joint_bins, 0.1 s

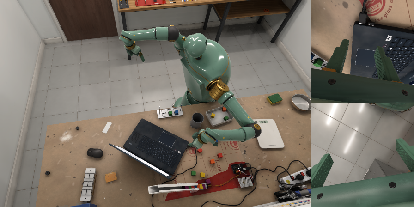R joints 169 -23 146 87 -11 114 87, 505 -266 1022, -28 0 -96, -41 91 12, 110. L joints 133 99 -99 117 141 -108 -5, 434 429 878, 17 -30 -94, 86 50 0, 46. Torso joints 137. Base. Camera 839 718 2036, -23 -47 -85, -90 44 0

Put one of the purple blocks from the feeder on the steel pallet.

128 128 128 128 128 128 128 255 130 134 128 116 127 129 123 106 128 128 128 128
